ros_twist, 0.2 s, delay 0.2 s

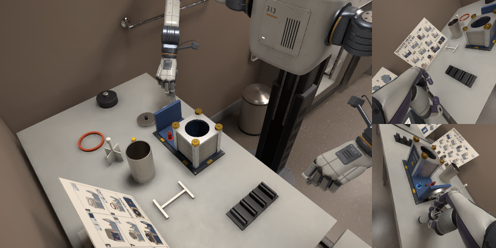R 372 -297 982, 0 -1 -100, 80 61 -1, 17, tips 15 30 124, 24 62 125, 6 62 125, -10 42 56, -22 41 51. L 433 354 1098, 0 0 -100, -88 48 0, 20, tips 17 -23 106, 17 -72 108, 6 -44 74, -10 -40 66, -22 -39 59. Base. Camera 907 404 1678, -46 -53 -71, -73 68 -3

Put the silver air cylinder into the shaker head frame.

right_twist: {linear: {x: 0.012, y: 0.019, z: 0.125}, angular: {x: 0.00, y: 0.00, z: -0.04}}
right_gripper: {position: 0.002}
right_thumb: {thumb_x: 0.000, thumb_y: 0.000, thumb_z: 0.000}
right_index: {index_x: 0.000, index_y: 0.000, index_z: 0.000}
right_middle: {middle_x: 0.000, middle_y: 0.000, middle_z: 0.000}
right_ring: {ring_x: 0.000, ring_y: 0.000, ring_z: 0.000}
right_little: {little_x: 0.000, little_y: 0.000, little_z: 0.000}
left_twist: {linear: {x: 0.000, y: 0.000, z: 0.000}, angular: {x: 0.00, y: 0.00, z: 0.00}}
left_gripper: {position: 0.020}
left_thumb: {thumb_x: 0.000, thumb_y: 0.000, thumb_z: 0.000}
left_index: {index_x: 0.000, index_y: 0.000, index_z: 0.000}
left_middle: {middle_x: 0.000, middle_y: 0.000, middle_z: 0.000}
left_ring: {ring_x: 0.000, ring_y: 0.000, ring_z: 0.000}
left_little: {little_x: 0.000, little_y: 0.000, little_z: 0.000}
cmd_vel: {linear: {x: 0.000, y: 0.000}, angular: {z: 0.00}}
